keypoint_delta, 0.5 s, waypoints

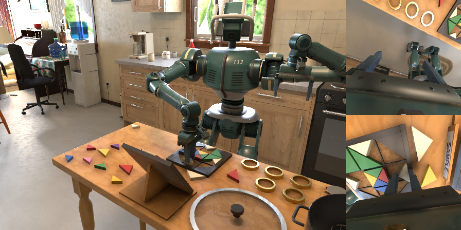R 66 550 930, 0 100 0, -61 0 -79, 29. L 477 308 1007, 0 100 0, -89 0 46, 110. Base. Camera 590, 0 36 93, 100 1 0

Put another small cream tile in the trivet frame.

R501503499498500495503500502 L500500500 B500500500
